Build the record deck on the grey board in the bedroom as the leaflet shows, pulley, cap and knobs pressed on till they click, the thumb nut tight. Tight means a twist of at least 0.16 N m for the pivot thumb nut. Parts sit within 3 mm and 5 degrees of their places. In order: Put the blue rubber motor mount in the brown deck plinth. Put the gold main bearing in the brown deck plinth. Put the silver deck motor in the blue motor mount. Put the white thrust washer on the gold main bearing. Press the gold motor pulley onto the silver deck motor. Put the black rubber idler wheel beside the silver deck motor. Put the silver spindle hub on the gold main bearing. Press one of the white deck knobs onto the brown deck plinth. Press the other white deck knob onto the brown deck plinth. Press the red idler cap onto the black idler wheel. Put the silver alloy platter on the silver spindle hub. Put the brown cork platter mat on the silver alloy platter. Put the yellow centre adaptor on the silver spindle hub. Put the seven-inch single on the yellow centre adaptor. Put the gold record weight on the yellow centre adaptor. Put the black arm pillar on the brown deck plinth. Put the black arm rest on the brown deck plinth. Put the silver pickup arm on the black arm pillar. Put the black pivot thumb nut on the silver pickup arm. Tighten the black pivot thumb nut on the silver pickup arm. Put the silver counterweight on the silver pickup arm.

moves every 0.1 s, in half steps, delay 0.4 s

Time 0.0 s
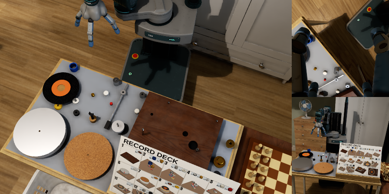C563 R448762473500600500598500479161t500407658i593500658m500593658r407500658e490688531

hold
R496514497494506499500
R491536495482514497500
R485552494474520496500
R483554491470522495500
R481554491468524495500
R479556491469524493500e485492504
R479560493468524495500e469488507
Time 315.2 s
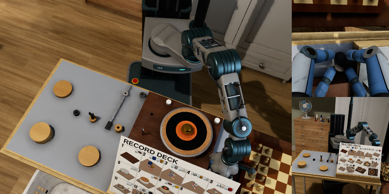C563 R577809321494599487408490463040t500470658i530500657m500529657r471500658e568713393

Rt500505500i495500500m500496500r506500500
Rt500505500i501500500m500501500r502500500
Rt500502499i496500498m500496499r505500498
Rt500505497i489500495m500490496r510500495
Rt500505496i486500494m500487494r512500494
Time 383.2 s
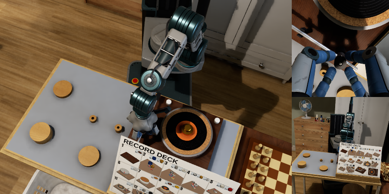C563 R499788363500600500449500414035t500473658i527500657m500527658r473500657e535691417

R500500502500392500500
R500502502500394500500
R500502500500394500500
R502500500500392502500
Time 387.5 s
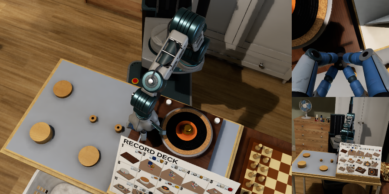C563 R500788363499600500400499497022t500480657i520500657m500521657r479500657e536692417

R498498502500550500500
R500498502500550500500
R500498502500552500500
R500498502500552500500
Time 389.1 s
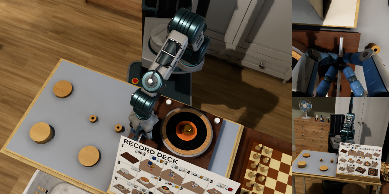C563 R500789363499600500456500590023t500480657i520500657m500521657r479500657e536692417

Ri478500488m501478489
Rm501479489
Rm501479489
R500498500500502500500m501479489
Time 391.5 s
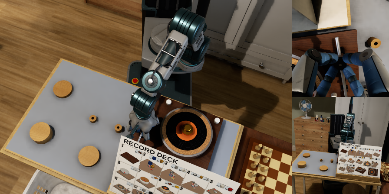C563 R500789363499600500474500597021t500480656i520500657m500521657r480500656e536693417

Rm502479489
R500500500500506500500m502479489
R500500500500510500500m502479489
R500500500500510500500m502479489
Rm502479489
R500500500500504498500m502479489
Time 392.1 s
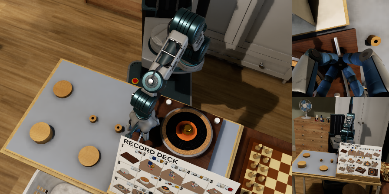C563 R500789363499600500481500598021t500481656i520500657m500520657r480500656e536693417

Rm502479489
Rm502479489
R502500500500500500500t500519490i468500479m502469480r530500481
R502500500500496500500t500524486i461500471m502462473r537500474
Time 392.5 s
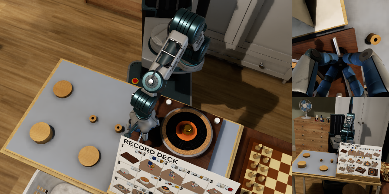C563 R500789363499600500485500599021t500481656i520500657m500520657r480500656e536693417

R502500500500494500500t500513494i478500488m501479489r520500489
Rt500499500i501500500m500501500r499500500
Rt500497500i503500500m500503500r497500500
Rt500495500i504500500m500504500r495500500
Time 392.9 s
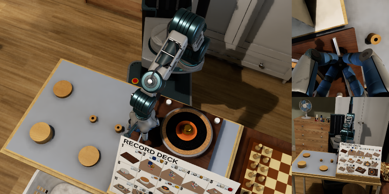C563 R500789363500600500485500599020t500481656i520500657m500520656r480500656e536693417

R500500500t500494500i506500500m500506500r494500500
Rt500494501i507500501m500506501r494500501
Ri505500501
hold
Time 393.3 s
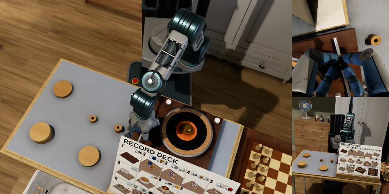C563 R500789363499600500482500598024t500479657i522500657m500522657r479500657e536693417

R500486500m500501500
R500458502
R496452524t500489500i510500500m500510500r489500500
R495468558500498500500
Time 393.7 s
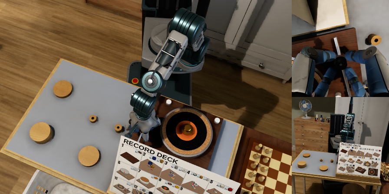C563 R500789363500600500483499598036t500473657i528500657m500528657r473500657e536693417

R494496588500496500500t500491500
R490518602500494500500r496500500
R486530605
R486534605502496500500
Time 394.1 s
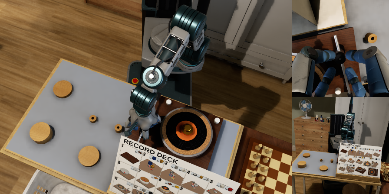C563 R500782364499600500483500598040t500470657i530500658m500530657r471500657e537691420

R486534601502496500500
R485530597500496500500
R486530591500496500500
R488530587502496500500
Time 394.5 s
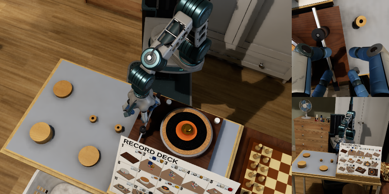C563 R498784385500600499479501598058t500462657i538500658m500538658r462500657e543687432

R495536574
R498542552502498500500
R501544531e476506498
R502542514e474508498
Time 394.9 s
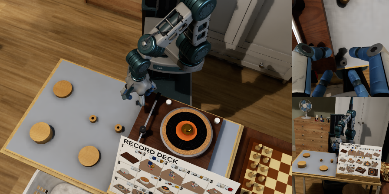C563 R495791405500600499476501597058t500462657i538500658m500538658r462500657e546686438

R501532506e480508499
R500520502e488506500
Re496504501
R502502500
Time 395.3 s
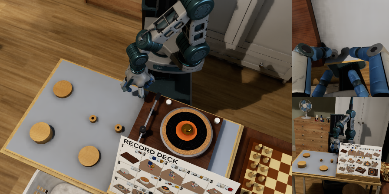C563 R494800417500600499475501597058t500462657i538500658m500538658r462500657e543686438

hold
hold
R500512500500504500500
R502526500500508500500
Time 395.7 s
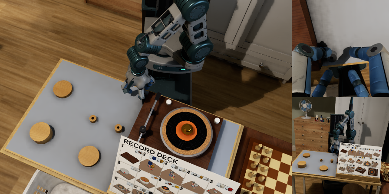C563 R494805418500600500475500597058t500462657i538500658m500538658r462500657e540688438

R502532502
R502528502
R500524500
R500522500
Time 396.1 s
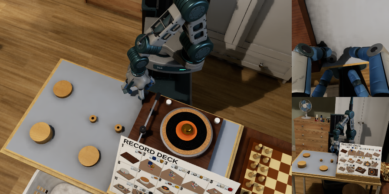C563 R494807418500600500477500597058t500462657i538500658m500538658r462500657e540688438

hold
R500504500
Rt500506500i494500500m500494500r505500500
Rt500512500i488500500m500488500r511500500
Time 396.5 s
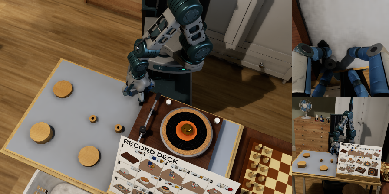C563 R495813418500600500478500598058t500462657i538500658m500538658r462500657e535689435

Rt500512500i488500500r512500500
Rt500502500i498500499m500496499r502500500
Rt500500498i498500498m500495497r502500498
Rt500502497i495500496m500492496r506500496
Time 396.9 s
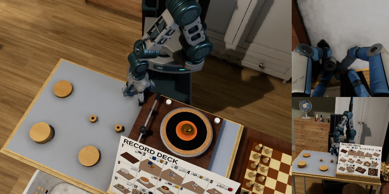C563 R495814418499600500478500598057t500462657i538500658m500538658r462500657e533690435

Rt500505497i491500496m500491496r509500496
R500494500r507500497
R498470498t500505499i494500498m500495498r507500498
R495444495
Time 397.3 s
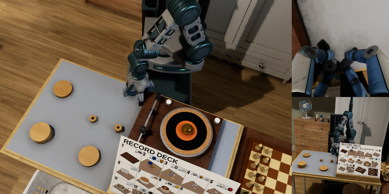C563 R495814418499600500478500598042t500470657i529500657m500531657r469500657e533690435

R486440484500488502500t500506499
R480452475499474504500i498500500m500498500r507499498
R476470472499464504500t500506498m500498500r508499498
R476482472499456506500
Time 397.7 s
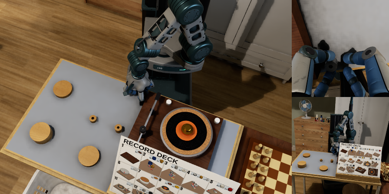C563 R495811418500600500478500598032t500472656i521500653m500522654r473500655e535689436

R472492469499454508500
R471498465499454508500
R469500465497454508500
R469500465497454508500
